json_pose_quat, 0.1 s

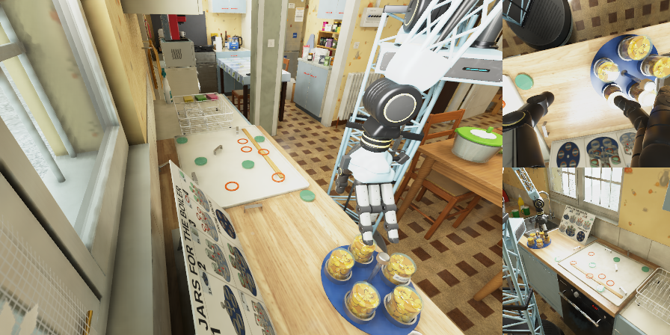R 597 -89 169, 2 1 -100, 85 53 2, 109, tips 0 -71 176, 30 123 159, 0 61 178, -30 123 158. Camera 1113 -154 589, -75 -34 -57, -43 90 2
{"arm": {"position": [0.597, -0.089, 0.169], "rotation": [0.006, 0.486, 0.874, 0.008], "gripper": 0.109, "thumb": [0.000, -0.071, 0.176], "index": [0.030, 0.123, 0.159], "middle": [0.000, 0.061, 0.178], "ring": [-0.030, 0.123, 0.158]}}

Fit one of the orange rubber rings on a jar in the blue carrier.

{"arm": {"position": [0.557, -0.133, 0.164], "rotation": [0.002, 0.482, 0.876, 0.006], "gripper": 0.092, "thumb": [0.000, -0.063, 0.176], "index": [0.030, 0.125, 0.157], "middle": [0.000, 0.050, 0.178], "ring": [-0.030, 0.125, 0.157]}}
